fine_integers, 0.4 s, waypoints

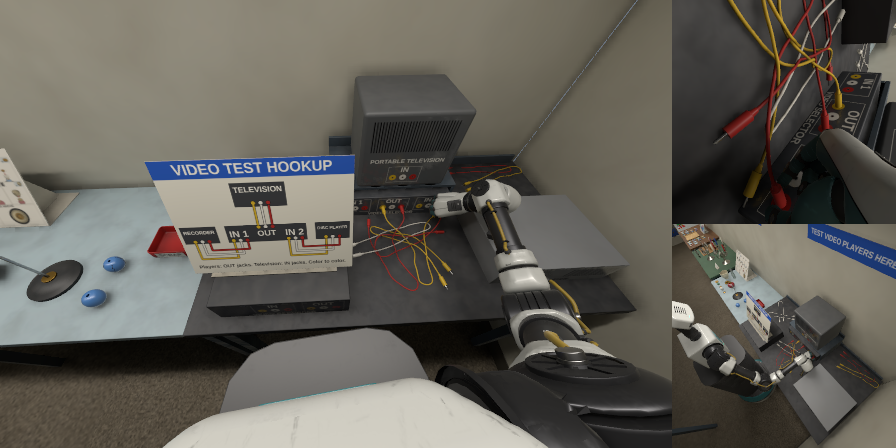R 549 -467 46, 66 -25 -70, 9 96 -26, 10, tips 15 29 124, 15 65 125, 6 43 71, -10 41 63, -22 40 57. Base. Head -9 52. Camera 78 -17 661, 59 -9 -80, -15 -99 0
54946,-46652,4570,-105,23813,-3555,993,1532,2926,12385,1525,6512,12492,607,4326,7091,-999,4109,6253,-2177,3973,5683,0,0,0,-1510,9000

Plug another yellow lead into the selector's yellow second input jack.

54578,-46573,5517,-103,23811,-3550,964,1525,3035,12385,1466,6427,12563,637,4352,7397,-997,3989,6565,-2068,3870,5944,2,-28,-3,-1514,8998
